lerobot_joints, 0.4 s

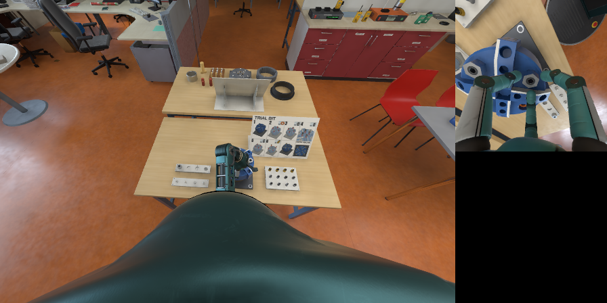R joints 4 8 100 -36 -91 -119, 443 -93 205, 0 0 -100, -30 95 0, 39, tips 0 -28 152, 24 14 152, -24 14 153. Torso joints 843. Camera 98 -6 964, 53 -5 -85, -9 -100 0
{"j1.pos": 4.3, "j2.pos": 8.5, "j3.pos": 100.2, "j4.pos": -36.5, "j5.pos": -91.3, "j6.pos": -118.6, "grip.pos": 26, "thumb_x.pos": 0.0, "thumb_y.pos": -27.9, "thumb_z.pos": 152.3, "index_x.pos": 23.9, "index_y.pos": 13.8, "index_z.pos": 152.3, "middle_x.pos": -24.1, "middle_y.pos": 13.9, "middle_z.pos": 152.8, "t1.pos": 843.3}

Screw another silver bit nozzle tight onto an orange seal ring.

{"j1.pos": 6.4, "j2.pos": 5.3, "j3.pos": 104.3, "j4.pos": -29.3, "j5.pos": -81.9, "j6.pos": -134.0, "grip.pos": 26, "thumb_x.pos": 0.0, "thumb_y.pos": -27.8, "thumb_z.pos": 152.5, "index_x.pos": 23.8, "index_y.pos": 13.8, "index_z.pos": 152.5, "middle_x.pos": -23.8, "middle_y.pos": 13.8, "middle_z.pos": 152.9, "t1.pos": 843.3}
